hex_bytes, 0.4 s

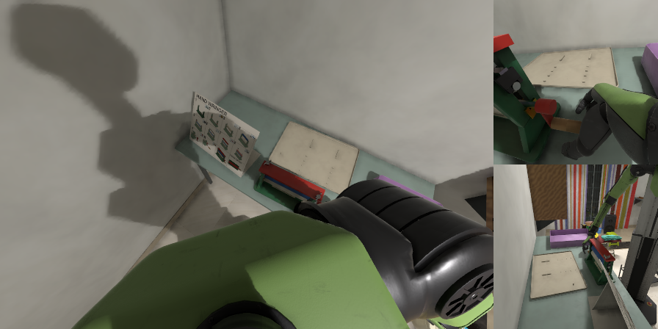R 378 831 153, -61 76 23, 50 14 85, 40, tips 15 9 124, 15 84 125, 6 44 74, -10 41 66. Base. Camera 870, 0 90 44, 100 0 0

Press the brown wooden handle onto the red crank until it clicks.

7967F65C78B48427D9972800800800800800800800800800800800800800800800
